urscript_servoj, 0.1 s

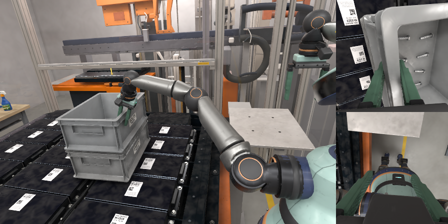R joints 147 -4 -86 57 -37 115 -104, 279 53 261, 0 0 -100, 0 -100 0, 80. L joints 128 31 87 45 56 77 101, 327 758 111, 9 38 -92, -3 92 38, 25. Torso joints 437. Camera -459 314 524, 88 25 -40, 24 -97 -7
servoj([2.5627, -0.0774, -1.5075, 1.0031, -0.6525, 2.0077, -1.8074]) # right
rq_move(0) # right
servoj([2.2336, 0.5337, 1.5259, 0.7903, 0.9727, 1.3442, 1.7547]) # left
rq_move(174) # left
set_torso([0.437])

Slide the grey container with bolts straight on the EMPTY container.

servoj([2.5622, -0.0734, -1.5073, 1.0085, -0.6522, 2.0059, -1.8064]) # right
servoj([2.2364, 0.5024, 1.5310, 0.8610, 0.9861, 1.2992, 1.7237]) # left
rq_move(255) # left
